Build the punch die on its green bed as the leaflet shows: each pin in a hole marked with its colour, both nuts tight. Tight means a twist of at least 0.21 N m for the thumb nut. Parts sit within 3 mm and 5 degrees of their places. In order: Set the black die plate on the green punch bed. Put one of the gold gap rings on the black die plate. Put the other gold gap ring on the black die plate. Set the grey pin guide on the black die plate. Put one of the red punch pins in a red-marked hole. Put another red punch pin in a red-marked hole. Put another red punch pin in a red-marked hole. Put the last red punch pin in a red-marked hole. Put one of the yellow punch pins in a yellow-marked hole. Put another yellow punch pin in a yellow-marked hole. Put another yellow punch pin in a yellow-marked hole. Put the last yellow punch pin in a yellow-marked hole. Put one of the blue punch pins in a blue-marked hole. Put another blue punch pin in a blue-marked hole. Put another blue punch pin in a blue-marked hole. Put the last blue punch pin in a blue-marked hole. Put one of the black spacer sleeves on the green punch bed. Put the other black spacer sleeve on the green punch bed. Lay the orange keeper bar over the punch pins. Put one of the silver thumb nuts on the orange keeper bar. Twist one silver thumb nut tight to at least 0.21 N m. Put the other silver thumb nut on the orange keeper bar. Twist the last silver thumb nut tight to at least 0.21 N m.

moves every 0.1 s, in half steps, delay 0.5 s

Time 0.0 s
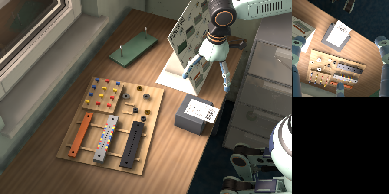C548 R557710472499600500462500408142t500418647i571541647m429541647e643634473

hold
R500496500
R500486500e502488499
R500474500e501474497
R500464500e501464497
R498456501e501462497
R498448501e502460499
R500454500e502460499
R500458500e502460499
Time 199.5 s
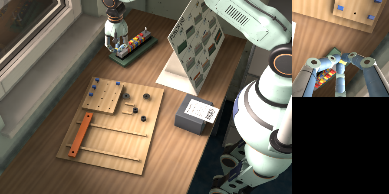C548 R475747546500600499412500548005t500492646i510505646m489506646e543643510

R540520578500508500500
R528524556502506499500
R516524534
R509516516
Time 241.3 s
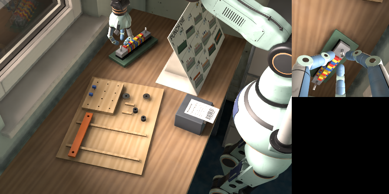C548 R475751558500600500416500555024t500479647i517510647m483510647e543654518

R451532401500478500500
R460536417500484500500
R472538444498490501500
R483536468498492501500
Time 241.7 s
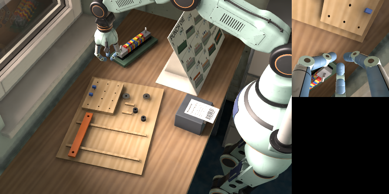C548 R463753533500600501407500537018t500482646i515508646m486508646e536653505

R493524488
hold
hold
hold
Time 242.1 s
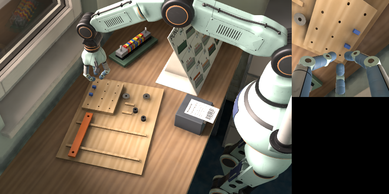C548 R453760513501600501403501524020t500482647i516509647m485509646e530661495

hold
R500510500
R500518500
R500522500
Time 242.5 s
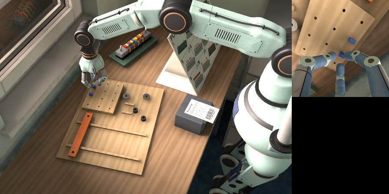C548 R452764510500600500402500521020t500482647i516509647m485509646e528666493

R500520500
R500516500
R500510500
hold
hold
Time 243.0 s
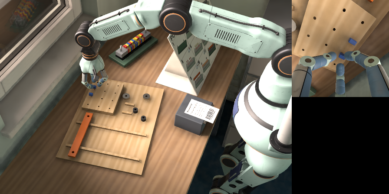C548 R452766510500600500402500521020t500482647i516509647m485509646e528667493

hold
Rt500505500i495497500m504498500
hold
Rt500505500i494497500m504498500
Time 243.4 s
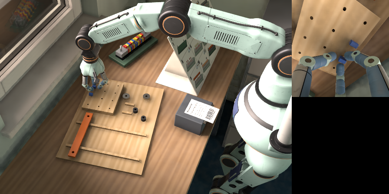C548 R452769510500600500402500521020t500482647i516509647m485509646e528669493

Rt500505500i494497499m504498500
Rt500505500i494497499m504498500
Rt500505500i499500499m500500499
Rt500502499i496498498m504498498
Rt500505497i491495495m508495495
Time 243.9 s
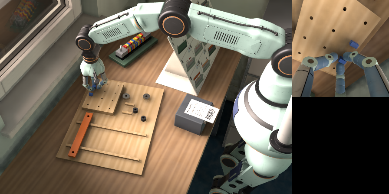C548 R452769510500600500402500521012t500486647i512507647m487507647e528669493

Rt500504497i490495495m510495496
Rm509496496
hold
Ri492497496m508497496
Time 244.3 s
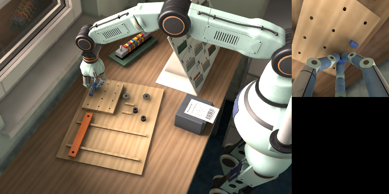C548 R452769510500600500402500521008t500491647i510506648m488507647e528669493

hold
R500490500
R500472500
R505452509500502500500
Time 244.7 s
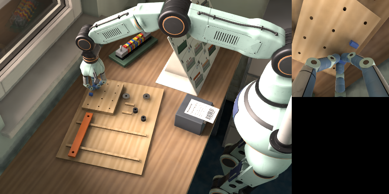C548 R452769510500600500402500521005t500491646i509504647m489506647e528669493

R516438525500506500500
R529434550500512500500
R543442575500516500500
R551456591499518498500
R556466599499520498500
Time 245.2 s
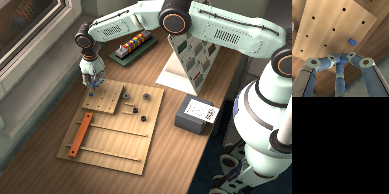C548 R452765511500600500402500521005t500491646i509505647m489506647e528667493

R557478601499520498500i491498496m509498496
R559482605502522499500
R559488605502522499500
R558492603500522500500
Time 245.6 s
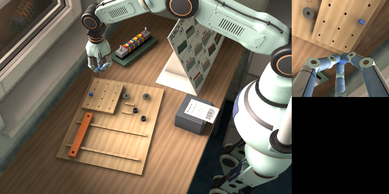C548 R457754521500600500404500529005t500491646i509505647m489506647e533655498

R560502602500520500500
R559506600502518499500
R555512598501518497500
R546518582500514500500
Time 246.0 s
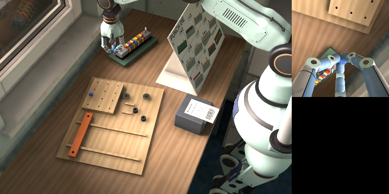C548 R471747546500600500411500545005t500491646i509505647m489506647e540648509

R536524562500510500500
R521526539502506499500
R511524521502504499500
hold
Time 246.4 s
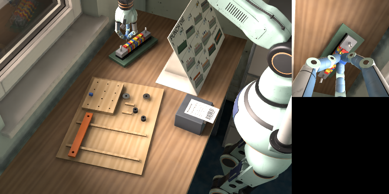C548 R484748568500600500418500558005t500491646i509505647m489506647e547648520

hold
R500500500
hold
R499504498500502500500t500502499
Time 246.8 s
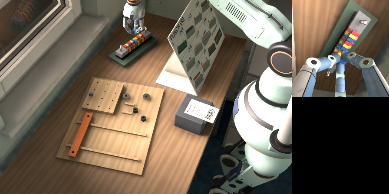C548 R491753580501600499423501563005t500491646i509505647m489506647e550654528

R497508495500506500500
R499512494500506500500
R500514496
R500512500
R499510503
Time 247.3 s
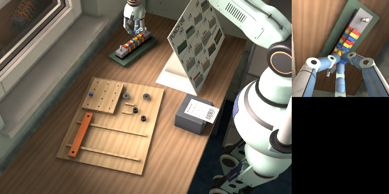C548 R491754580500600500423500564005t500491646i509505647m489506647e550655529

R500508504i490498496
R500508504
R499506503
Ri490498495
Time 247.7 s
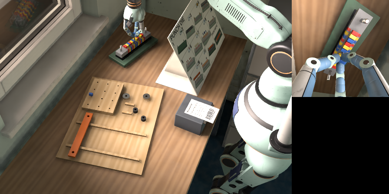C548 R490756579500600500425500566005t500491646i509505647m489506647e549656528

hold
hold
R500502500
R499506498t500502499
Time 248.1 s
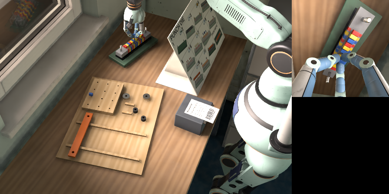C548 R490758580500600500425500566005t500491646i509505647m489506647e549658529

R501510497
R501510497
R500508500
R500508500
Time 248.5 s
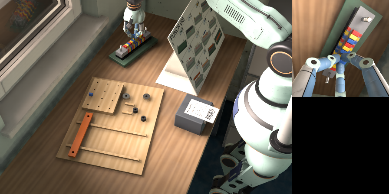C548 R490758580500600500425500566005t500491646i509505647m489506647e549658529

R500508500
hold
hold
Rm510498495
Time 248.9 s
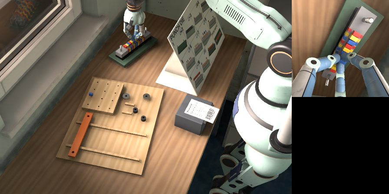C548 R490760580500600500425500566005t500491646i509505647m489506647e549659529

hold
Rt500501500i495499498m505499498
Rt500499500i499500500m500500501
R500498500t500498500i502501500m498501500
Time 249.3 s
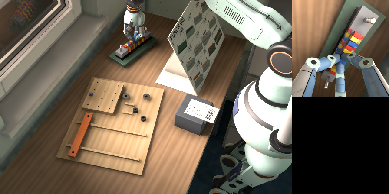C548 R490762580500600500425500566005t500491646i509505647m489506647e548660529

Rt500496500i504502500m497502500
Rt500493500i506504499m495504499
hold
Rt500496500m498501500
Rt500498500i501501500
R499488498m501499500
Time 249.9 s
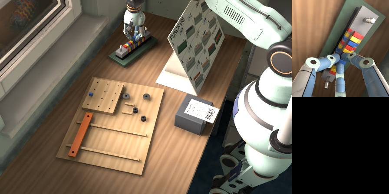C548 R490761580500600500425500566008t500490646i510505647m487506647e549660529

R497466495
R486456474500496500500m501500500
R469466437500492500500
R453482409500488500500
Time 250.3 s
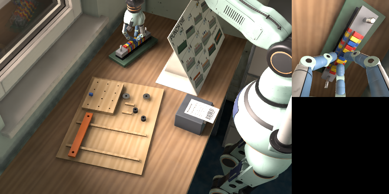C548 R490761580500600500425500566019t500483646i515508646m483509646e549660529

R445492398500484500500
R443498394500480500500
R446502395500478500500
R445504393498478501500
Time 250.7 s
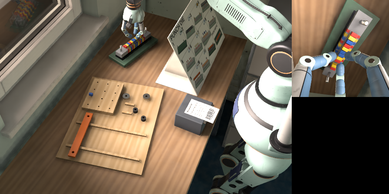C548 R489756577500600500424500565020t500482646i516509646m484509647e549655527

R443508390498478501500
R445510393500478500500
R444512392500478500500
R446514395498478501500
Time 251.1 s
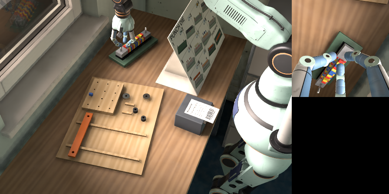C548 R478753557500600500417500556020t500482646i516509646m484509647e543650516

R447518397498480501500
R449522405500482500500
R456522419500486500500
R466524437498490501500
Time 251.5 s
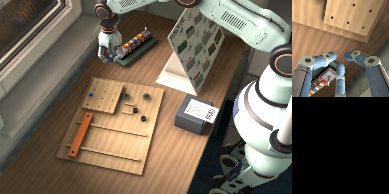C548 R466755533500600501409500541020t500482646i516509646m484509647e537651504

R476528456498494501500
R488522477500496500500
R495510491
R499502498
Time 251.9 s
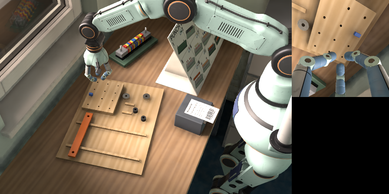C548 R456758513500600500404500529020t500482646i516509646m484509647e530658492

hold
hold
hold
R500510500
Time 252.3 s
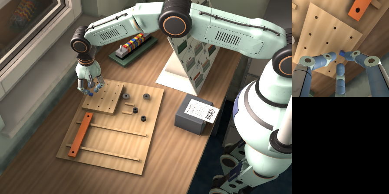C548 R449764500501600500402501522020t500482646i516509646m484509647e527666487

R502518499
R502522499
R500520500
R500514500
R500510500
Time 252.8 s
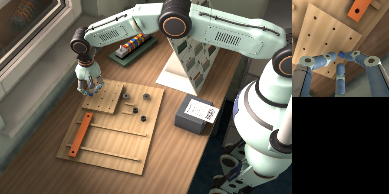C548 R449764500500600500402500522020t500482646i516509646m484509647e527666487

hold
hold
hold
Rt500505500i496498500m505497500
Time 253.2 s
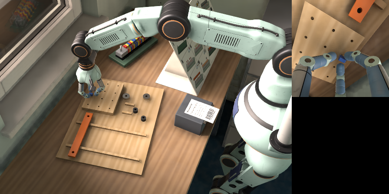C548 R449768500500600500402500522020t500482646i516509646m484509647e527668487

hold
Rt500505500i496498500
Rt500505500i496498500m505497500
Rt500505500i496498500m505497500
Rt500505500i499500500m501500500
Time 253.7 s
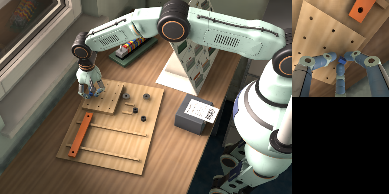C548 R449769500500600500402500522020t500482646i516509647m485509647e526669487

Rt500501499i496498498m504498498
Rt500504497i492495495m509495494
Ri491495495
Rm509496495
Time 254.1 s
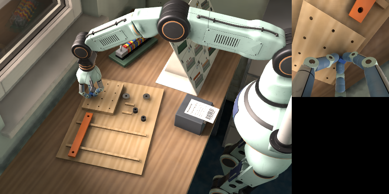C548 R449769500500600500402500522009t500489647i512507647m489506647e526669487

Ri492497496m508497496
hold
hold
R500482500
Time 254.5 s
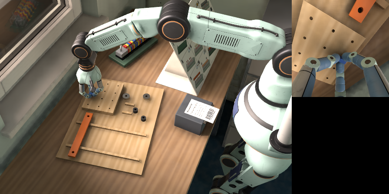C548 R449769500500600500402500522006t500490646i511506647m490505647e526669487

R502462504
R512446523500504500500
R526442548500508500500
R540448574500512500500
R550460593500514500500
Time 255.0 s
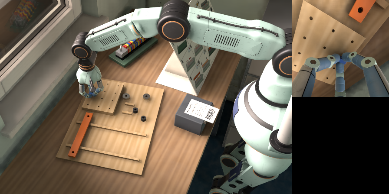C548 R449769500500600500402500522006t500491646i511506646m490505647e526669487

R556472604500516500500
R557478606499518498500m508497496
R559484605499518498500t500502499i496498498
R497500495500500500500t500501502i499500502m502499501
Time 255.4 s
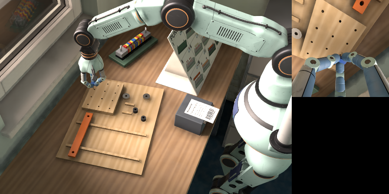C548 R453758507500600500403500525006t500491646i511506646m490505647e529660490

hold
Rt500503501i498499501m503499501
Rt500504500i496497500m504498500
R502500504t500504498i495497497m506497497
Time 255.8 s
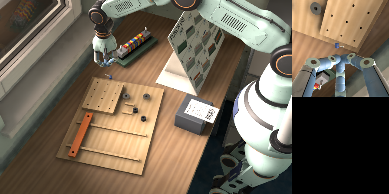C548 R463752526499600500407500536000t500492645i507504645m493504645e536650500

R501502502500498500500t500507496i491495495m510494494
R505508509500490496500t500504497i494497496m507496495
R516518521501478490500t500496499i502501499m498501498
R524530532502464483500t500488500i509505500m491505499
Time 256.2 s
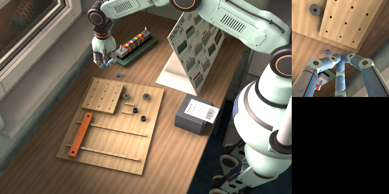C548 R463752525500600500407500536001t500493647i508505647m493504648e536650500

R525538539501452477500t500488500i510506500m489506500
R523544535499450473500t500491500
R520546528497454474500
R515542519496462480500i502501500m498501500
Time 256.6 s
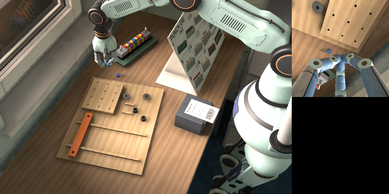C548 R464753527502600500405502531000t500493647i507504647m494504647e536650501

R508536511497474486500
R505524504500486491500
R503512501
R500502500500498500500
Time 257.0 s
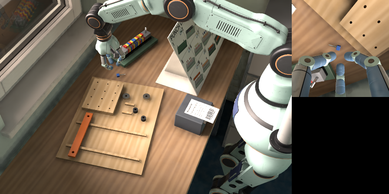C548 R470762535518598504402518497021t500481647i516509647m484509647e533663504

hold
hold
hold
R500504500
